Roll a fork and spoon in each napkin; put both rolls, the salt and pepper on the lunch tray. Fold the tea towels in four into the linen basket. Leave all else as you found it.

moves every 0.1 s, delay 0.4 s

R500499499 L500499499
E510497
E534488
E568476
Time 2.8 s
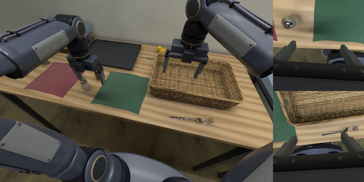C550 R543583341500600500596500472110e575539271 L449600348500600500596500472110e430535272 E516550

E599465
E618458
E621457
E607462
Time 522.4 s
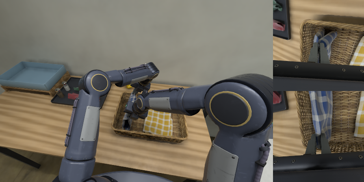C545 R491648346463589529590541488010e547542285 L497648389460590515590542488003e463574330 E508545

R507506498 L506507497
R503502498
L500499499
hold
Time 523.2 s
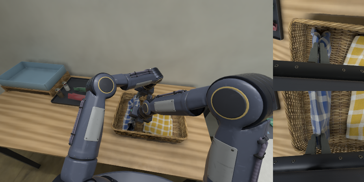C545 R496654345464589529590541488010e550544288 L501654389460590516590542488003e467578332 E508545

R509510498500500502500 L509510497500500502500
R509510498 L508509498
R508509498500500501500 L508509498501500501500
R507508497501500501500 L508508498501500501500
R508509497 L508509497
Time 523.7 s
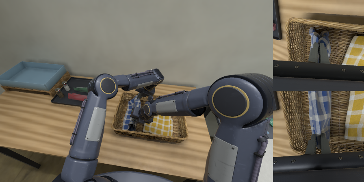C545 R498657345462588529590543488010e553545290 L504657388459590515589543488003e469580332 E508545

R508509498500500501500 L507509497500500502500
R508510498500500502500 L507510498
R508511498 L508510498501500502500
R508511497500500501500 L508510498
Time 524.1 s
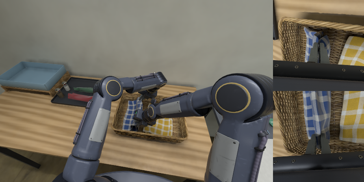C545 R501661345461587529589544488010e556547292 L507661388458589516589544488003e472582333 E508545

R508511497500500501500 L508511497
R508511498501500502500 L507511498500500501500
R508511499 L507511498500500502500
R508509498500500502500 L507509498501500503500
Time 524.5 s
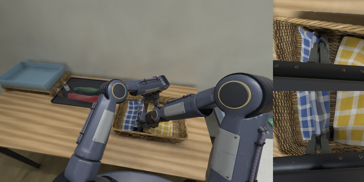C545 R504666344459586529588546488010e561550296 L510666387455588516588547488003e478587333 E508545

R506507498500500502500 L506508497
R506507498501500502500 L506507498501500502500
R505506498501500502500 L505507498500500502500
R503504498
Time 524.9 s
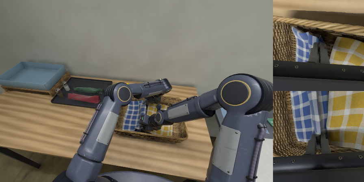C545 R508670344457585530587548489010e566554299 L513670387454587516587548488003e481590333 E508545

hold
hold
hold
hold
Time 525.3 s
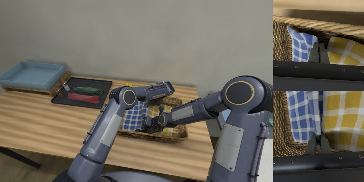C545 R510673343454584531585551489010e572558302 L516674386451585517585551488003e485594332 E508545

hold
R499500500 L499499500
hold
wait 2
R504497499 L503497499
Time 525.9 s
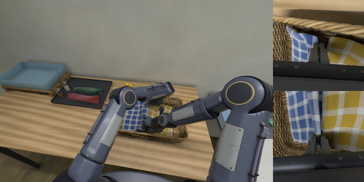C545 R510673343454584531585551489010e572558302 L516673386451586517585551489003e486594332 E508545

R507495498500500500514 L507495498500500500515
R506495498500500500505 L506495497500500500512
R503497498500500500520 L503497498500500500527
R501498499 L502498499
R503498499 L503498499
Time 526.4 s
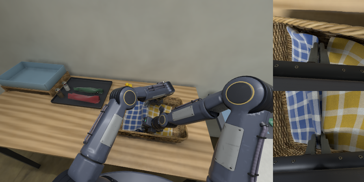C545 R511673343454584531585551489010e573558302 L516673386451586517585551489003e486594332 E508545

R508497498500500499500 L507497498
R513496496500500498500 L512496497500500499500
R515496496499500498500 L515495496500500498500
R515496497499500498500 L515496496500500497500
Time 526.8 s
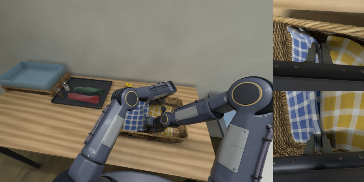C545 R513672343454584531585551489015e575557300 L519672386451586516585551489018e488595331 E508545

R515497497500500498500 L515497496500500497500
R515495496500500497500 L514495497500500497500
R511486496499500496505 L511486497500500496500
R507476497499500494503 L508476497499500495503e495491500
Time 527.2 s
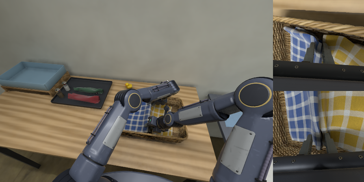C545 R518670342456585530586549489030e578556297 L523671385452586516586550489024e491596330 E508545

R505472498499500493500 L506471497499500494500e492488501
R506472499499500494504 L506472498499500494500
R507472499499500494500 L507472498499500494500
R507474498499500494500 L507474498499500494500
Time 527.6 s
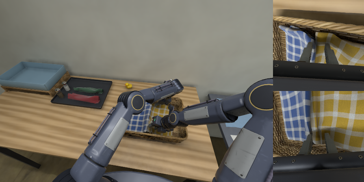C545 R524667341459587529588545488030e578552292 L529668384456589516588546488030e494596329 E508545

R504483498 L503483498
R501494499500500498500 L500494499500500498505
hold
L499500499500500500500
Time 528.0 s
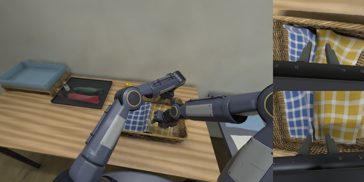C545 R527656340468590528592537488033e573543281 L533656384464592515592538488033e491590328 E508545

hold
L499499498500500500497
L499499499
hold
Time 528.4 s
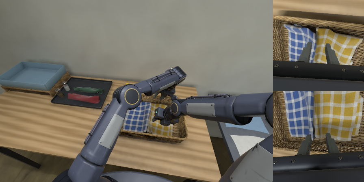C545 R528651340471592528593533488035e571540277 L534652383468594514593534487038e490588328 E508545

hold
R510491492499500497504 L483490495501501497503
R521483485499500495507 L466480490502501494507
R525478481499500493500 L457473487502501492500
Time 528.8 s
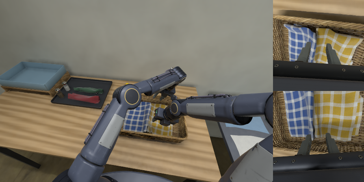C545 R528651340471592528593533487035e571540277 L534652383468594514593534487035e490588328 E508545

R525479481499500493511 L459474487501501493505
R526479482499500493500 L459475488501501493500e445470491
R526479483499501493504 L461476488501501493504e447474487
R526479482498501493500 L460475488501501492500e449475482
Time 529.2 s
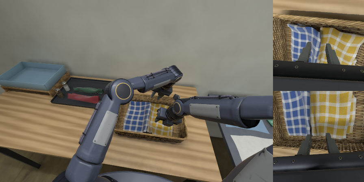C545 R533648337474593527595530487035e572538271 L527648382472595516594530487041e479579329 E508545

R525480483498500493500 L461476486501501493500e453477477
R525483485498500494500 L460481483501501495500
R524486487499500496503 L461485479501500496504
R524488489499500497500 L463487477501500496500
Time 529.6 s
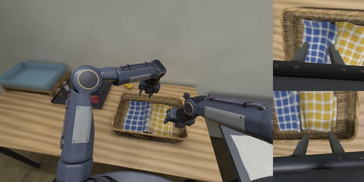C545 R544639330484595526597520486050e576536256 L510637377482597518597520486050e455564325 E508545

R525489489498501497500 L462488476501500497500
R525488489498501497500 L461488476501500497500
R524488489498500497504 L461487476501500497503
R524488489498500497500 L462487476501501497500
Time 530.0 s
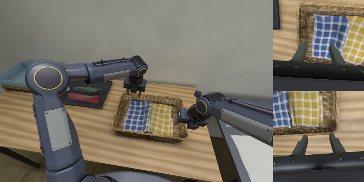C545 R556631323492597524598512486053e581536242 L492628369492597521598511485054e433552309 E508545

R525488489498500497500 L462488476501501497500
R524488489499500497500 L462488477501500497500
R524488489499501497503 L462488477501500497503
R524488489498501496500 L462488476501500497500
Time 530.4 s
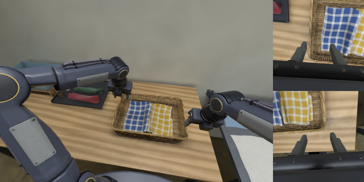C545 R566627320496598521599508485057e582537237 L477624360496597523599508485057e424546295 E508545

R523489490 L463488477501500497500
R514493493499500498500 L477492485
R505497497 L492497495
hold
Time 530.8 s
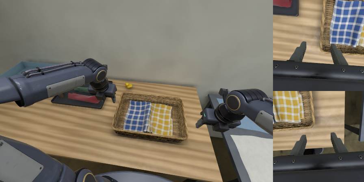C545 R576622315500598519599504485060e583538230 L461619351501597525599503484060e421539272 E508545

hold
hold
hold
R488506505500500500493 L512506509499500500494
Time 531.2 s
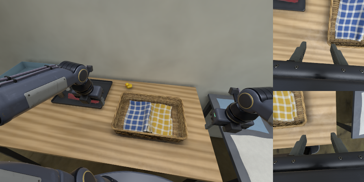C545 R583619313503598517599500484060e584539228 L451616345504596526599500484060e427536258 E508545

R477512511499500500487 L525512520497500500487
R473515514 L531516527496500500500
R472515514499500500480 L533516527497500500480
R473515513 L532515524497500501500
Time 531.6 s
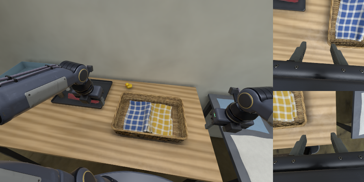C545 R582619313503598517599500484060e584539228 L452616345503597526599501484060e426536258 E508545

R473515512500500501490 L533515524497500501494e501521555
R473515513500500501500 L531515524497500500500e506522551
R473515513500500500494 L530515524497500500493
R472515513500500500500 L531515524497500500500
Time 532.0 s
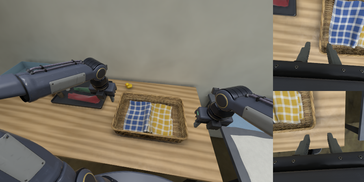C545 R571626319503599516599499484040e582537237 L465623356503598520599500484040e420541279 E508545

R473514513499500501493 L531515524497500501493
R473514513 L532515524497501501500
R473515512500500500496 L531515523498501500496
R471516511500500500500 L529517517498500500500
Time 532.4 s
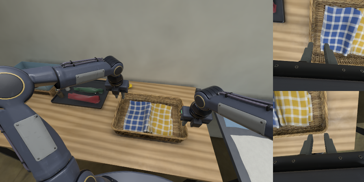C545 R559632325503599515599499484027e579536249 L479630367502599515599500484027e422551302 E508545

R469516512499501501496 L527519510499501500496
R469517513 L528519507499502500500
R469518513500501500497 L528519507499501500497
R469518512500502500500 L528519507499501500500e523522518
